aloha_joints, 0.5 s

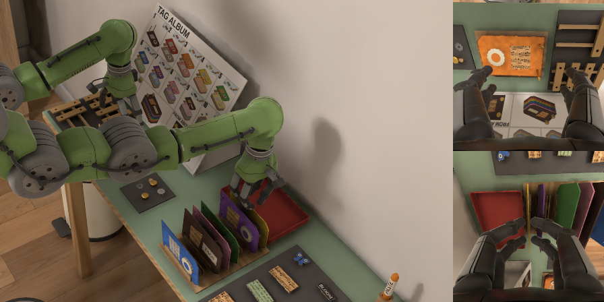R joints 4 31 33 28 143 112 -44, 641 -232 124, 0 0 -100, -100 -7 0, 8, tips 19 -12 146, 18 12 147, -18 12 146, -18 -12 146. L joints 1 6 23 77 52 -136 -37, 513 203 89, -2 -2 -100, -6 100 -2, 121, tips 18 70 147, 18 -68 147, -18 -67 147, -18 68 147. Torso joints 789. Base. Camera -11 -1001 1239, 43 58 -70, 84 -53 8
[0.024, 0.112, 0.394, 1.340, 0.913, -2.378, -0.640, 0.96, 0.018, 0.070, 0.147, 0.018, -0.068, 0.147, -0.018, -0.067, 0.147, -0.018, 0.068, 0.147, 0.062, 0.542, 0.570, 0.490, 2.504, 1.955, -0.768, 0.06, 0.019, -0.012, 0.146, 0.018, 0.012, 0.147, -0.018, 0.012, 0.146, -0.018, -0.012, 0.146, 0.789, 0.000, 0.000, 0.000]

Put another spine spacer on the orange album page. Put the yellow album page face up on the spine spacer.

[0.132, 0.233, 0.329, 1.248, 0.840, -2.290, -0.806, 0.71, 0.018, 0.056, 0.147, 0.018, -0.046, 0.147, -0.018, -0.047, 0.147, -0.018, 0.046, 0.147, 0.061, 0.541, 0.571, 0.490, 2.503, 1.956, -0.768, 0.06, 0.019, -0.011, 0.146, 0.018, 0.011, 0.147, -0.018, 0.011, 0.146, -0.018, -0.011, 0.146, 0.789, 0.000, 0.000, 0.000]
